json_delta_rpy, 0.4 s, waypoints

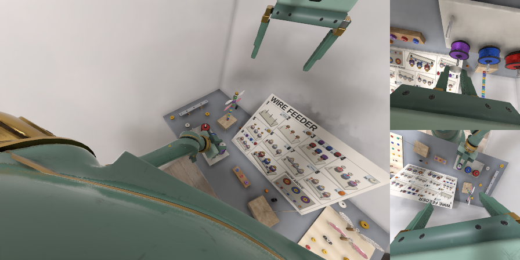R 474 -12 474, 0 0 -100, 0 100 0, 110. L 402 42 92, 58 -50 -64, 64 77 0, 26. Base. Head 27 57. Camera 103 31 642, 48 24 -84, 45 -89 0

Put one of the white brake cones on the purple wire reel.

{"right": {"position": {"x": 0.2, "y": 0.2, "z": -0.1}}, "left": {"position": {"x": 1.2, "y": 3.7, "z": -3.7}, "grip": 0.00}}
